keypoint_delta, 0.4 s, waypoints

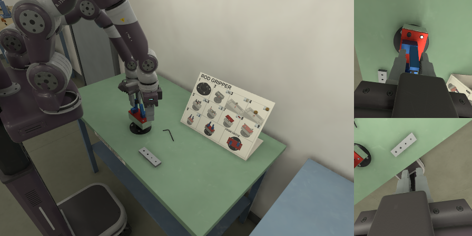R -88 517 667, -1 100 0, 27 0 -96, 13. L -196 652 952, -1 100 0, 73 0 68, 28. Base. Camera 1602, 2 62 79, 100 -3 0

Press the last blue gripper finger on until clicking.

R499500499501500502501501502 L480430510539500536461500464 B500500500
